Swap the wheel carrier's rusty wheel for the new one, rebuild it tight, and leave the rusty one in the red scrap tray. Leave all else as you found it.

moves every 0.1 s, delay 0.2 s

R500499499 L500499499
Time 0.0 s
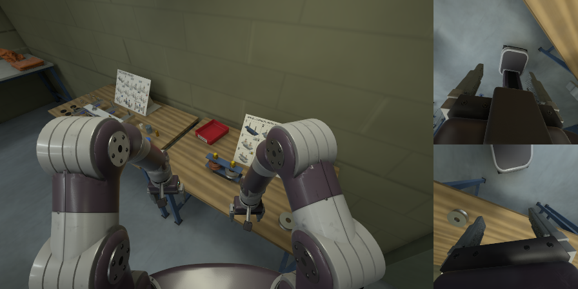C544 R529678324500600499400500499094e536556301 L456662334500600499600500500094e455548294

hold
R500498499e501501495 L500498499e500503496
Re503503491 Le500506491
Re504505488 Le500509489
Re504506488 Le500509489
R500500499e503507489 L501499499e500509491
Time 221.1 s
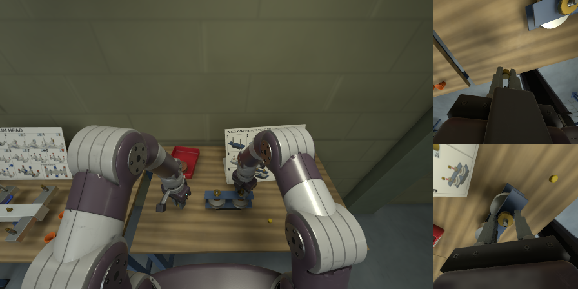C544 R530682355500600500568500427031e537569313 L465671334500600500587500451016e460555296

hold
R500499498500510500500
R500499498500528500500
R500499499500541500500
R500499499499546500500
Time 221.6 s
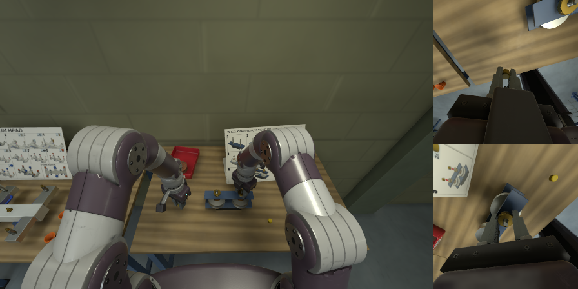C544 R530682355500600500560500420031e537569313 L465671334500600500587500451016e459555296

R500499499500540501500
R500499499500527500500
R500499499500518500500
R500499499500515500500
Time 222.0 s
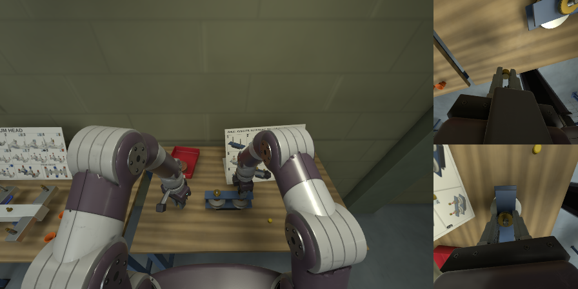C544 R530682355500600500505500400031e537569313 L465671334500600500587500451016e459555296

R500499499500515501500
R500499499500516501500
R500499499500522500500
R500499499500533500500
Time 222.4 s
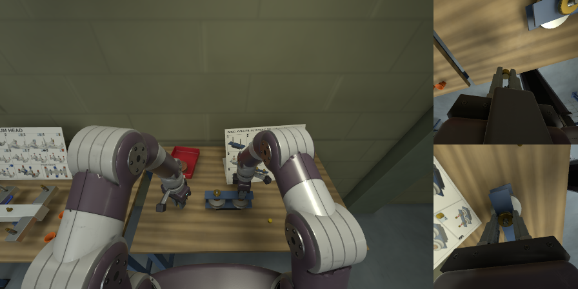C544 R530682355500600500482500402031e537569313 L465671334500600500587500451016e459555296

R500499499500542500500
R500499499500546500500
R500499499500546501500
R500499499500546501500
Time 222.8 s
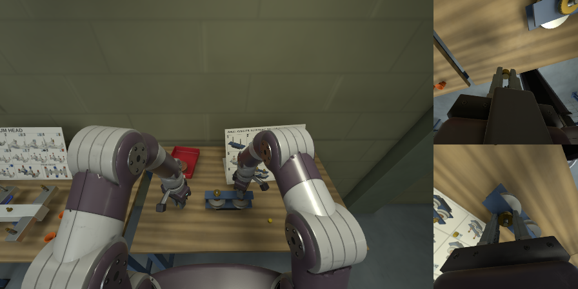C544 R530682355500600500436500423031e537569313 L465671334500600500587500451016e460555296

R500499499500546501500
R500499499499546501500
R500499499500539501500
R500499499500528501500
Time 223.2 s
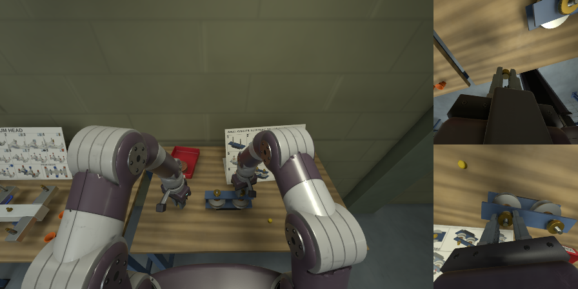C544 R530682355500600500402500479031e537569313 L465671334500600500587500451016e460555296

R500499499500519501500
R500499499500516501500
R500499499500515501500
R500499499500515501500
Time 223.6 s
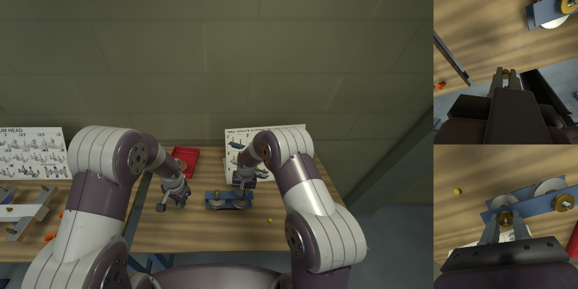C544 R530682354500600500402500518031e537569313 L465671334500600500587500451016e460555296

R500499499500522501500
R500499499500534501500
R500499499500543501500
R500499499500545501500
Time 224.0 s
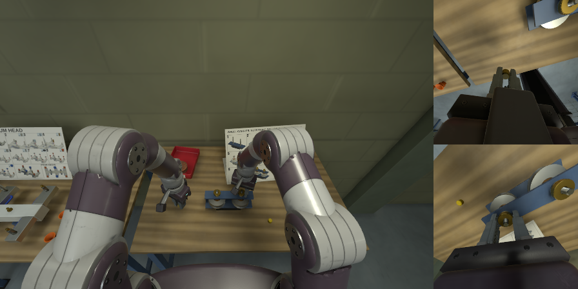C544 R530682354500600500411500547031e537569313 L465671334500600500587500451016e460555296

R500499499500546501500
R500499499500546500500
R500499499500546500500
R501499499500546500500
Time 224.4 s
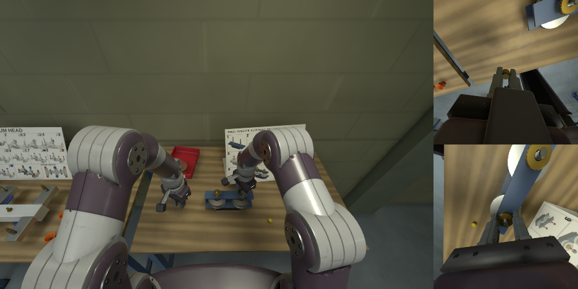C544 R530682354500600499459500591030e537569314 L465671334500600500587500451016e460555296

R501499499500546500500
R500499499501546500500
R500499499500494500500
hold
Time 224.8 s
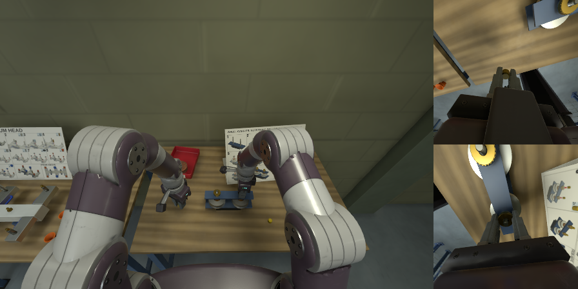C544 R530682355500600500524500597029e537569314 L465671334500600500587500451016e460555296

hold
hold
hold
R500499499500516500500
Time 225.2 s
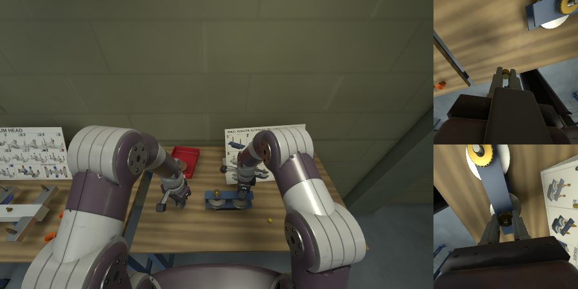C544 R530682355500600500511500599029e537569314 L465671334500600500587500451016e460555296

R500499499500529500500
R500499499500524500500
hold
hold
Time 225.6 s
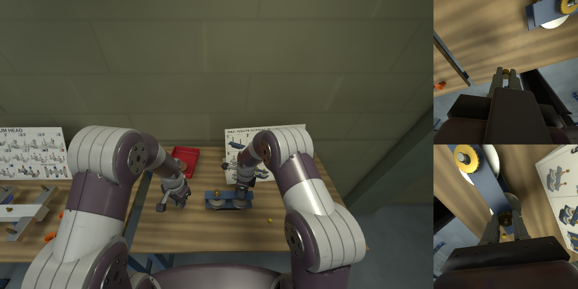C544 R530682355500600500536500593029e537569314 L465671334500600500587500451016e459555296

hold
R500499499500502500514
hold
hold
hold
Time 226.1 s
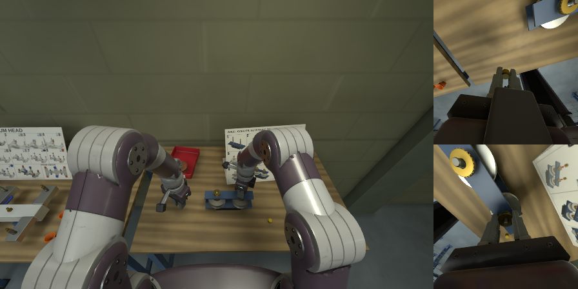C544 R530682355500600500539500592043e537569314 L465671334500600500587500451016e460555296

R501494499
R501488499
R500481499 L502499500500497500500
R500477499501499500491 L507498502500494500500
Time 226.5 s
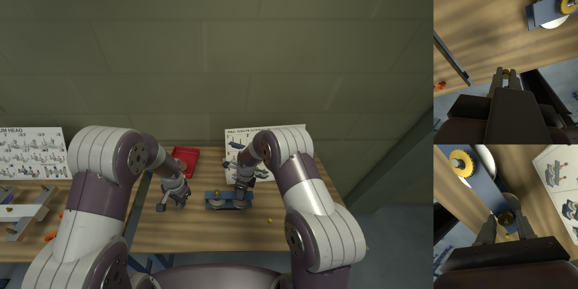C544 R530681355500600499539500592043e538568313 L465671334500600500587500451016e460555296

R505479496500493500500 L519497509500490500500
R513485492500487500500 L531497516500486499500
R526497485500484500500 L541497521500486499500
R537509478499482500500 L545498523501487499500
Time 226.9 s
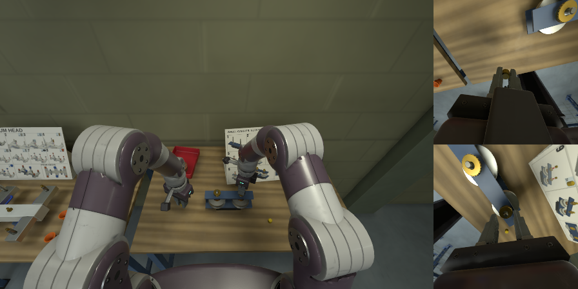C544 R532673354500600500533500594034e540562308 L470670337499600500592500461016e464556298

R542520475499483500500 L547499524501487499500
R542527474500484499500 L546501524500487499500
R539533475500485499500 L542504522500486499500
R536538477500485499500 L535508519501486499500
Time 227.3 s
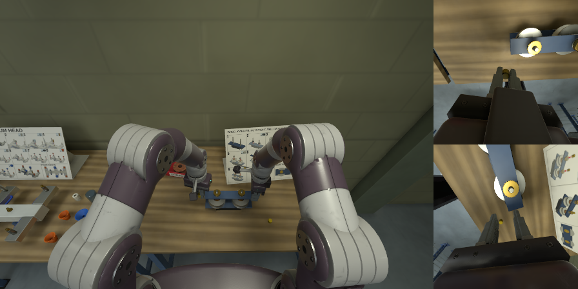C544 R546678345499600500509500600034e548563307 L488670347499600500598501480016e473562304

R530543481500485499500 L522509512501488499500
R524544484500485499500 L510508505501492499500
R514536490501488499500 L503504501501496499500
R506525494501492499500
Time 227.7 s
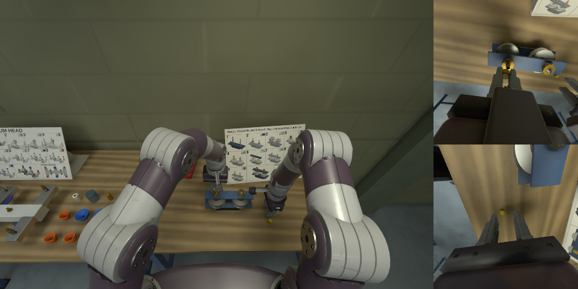C544 R560695336499600499487501599034e557574313 L500673354499600500600501498016e479568308

R501513497
hold
hold
hold
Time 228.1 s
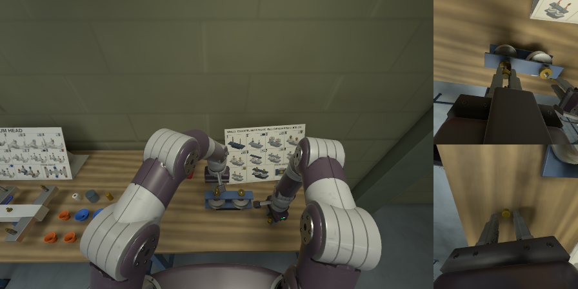C544 R563704334500600500477500597034e559579316 L501674354500600500600500500016e479568309

hold
R500499500500499500500
R499499500 L498499499
hold
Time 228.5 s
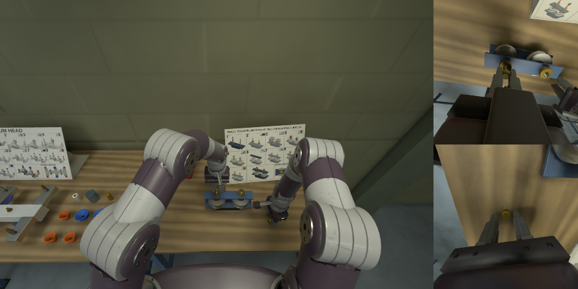C544 R563704335500600500477500597034e559579316 L501674354500600500600500500016e479568309

hold
hold
R499508499
R499517499
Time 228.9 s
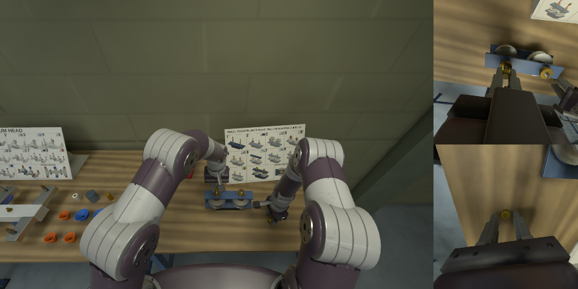C544 R563704335500600500476500597034e559579316 L501674354500600500600500500016e479568309

R500514498 L499501499
R500506499501500500466 L499503500
L499504499
L499504499
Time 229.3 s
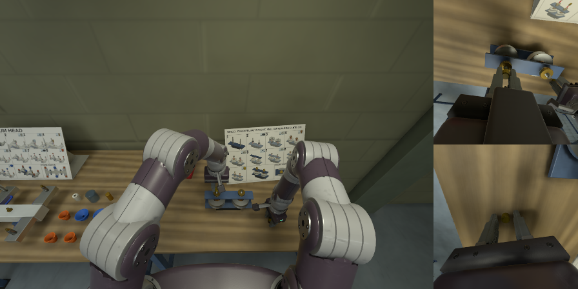C544 R563709334500600500476500597019e559584318 L501675354500600500600500500016e479568309

L499505499
L499505499
hold
hold
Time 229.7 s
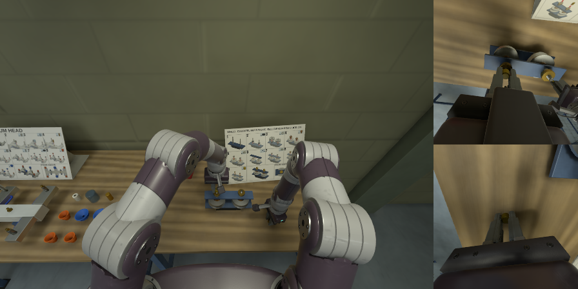C544 R563709335500600500476500597017e559584318 L501677354500600500600500500016e479570310

hold
R499496499 L500499499
R499490499
R500477499500494500500
R501464499500488500500 L499500499
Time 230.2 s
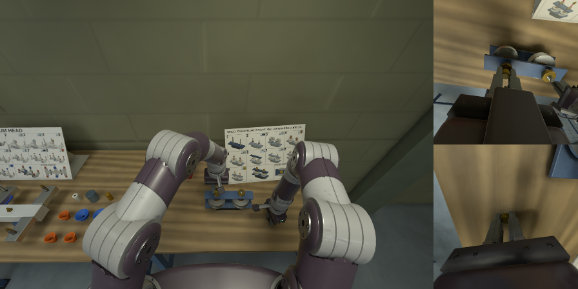C544 R563709334500600500476500597017e559583318 L501677354500600500600500500016e479570310

R502453499499484500500 L499502499
R503446499499482499500 L499505499
R504445499499481499500 L499507499
R504449499499481500500 L499509499
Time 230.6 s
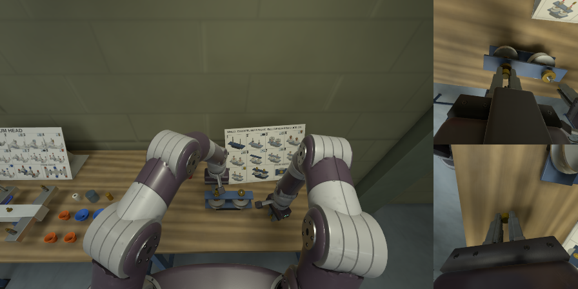C544 R563693335500600501460499592017e558568309 L501678354500600500600500500016e480571310

R504458500499482500500
R503468500499483500500
R502482500499486500500 L499504499
R501492501499490500500 L499501499
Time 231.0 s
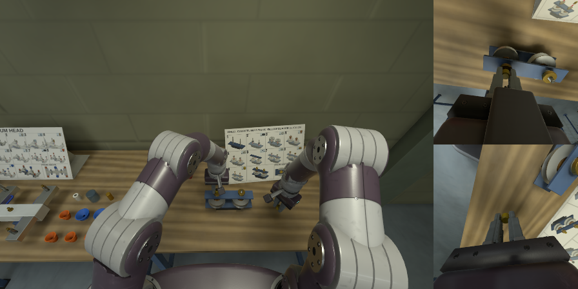C544 R565673335500600501437499578017e557556299 L501678355500600501600500500016e480571312

R500497501 L499500499
hold
hold
hold
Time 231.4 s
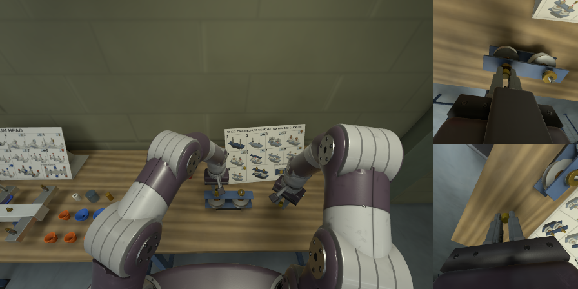C544 R566670335500600500428500570017e557555297 L501678354500600500600500500016e480571311

L499500499500499500518
hold
hold
hold
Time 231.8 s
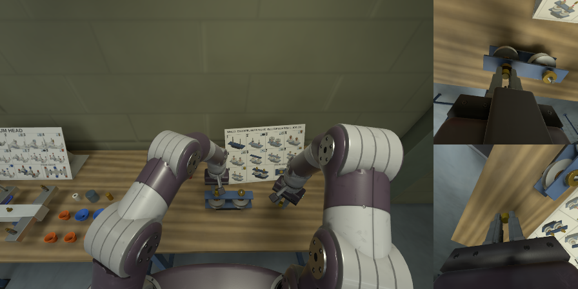C544 R566670335500600500428500570017e557555297 L501678354499600500600501500034e480571311

R499499499500499500500
R497499500500496500500
R494499502500493500500 L499497499
R482498508500489500500 L499490499
R470497515500485500500 L498482499
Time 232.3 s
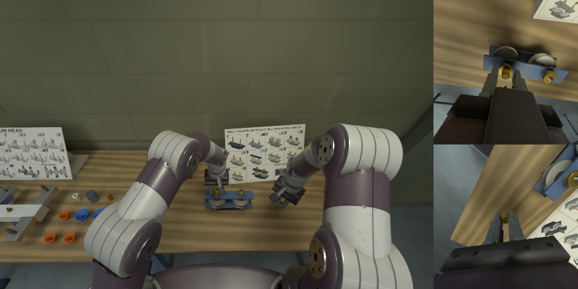C544 R565670335500600500426500567017e556555297 L501678354500600500600500500034e480571310

R459497520500483500500 L494479496
R453497523501484500500 L487480492
R450499525501484501500 L475483486
R451501525500484501500 L465487481
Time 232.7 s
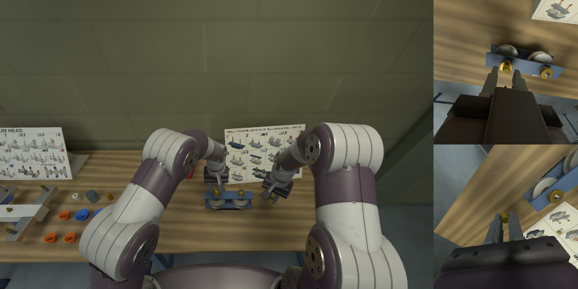C544 R552669342501600499413501549017e548557301 L499672353500600500600500500034e477565307

R456505521500483501500 L459490477
R464508517501484501500 L457493476
R478510511501487501500 L457495475
R490508505501491501500 L458497475
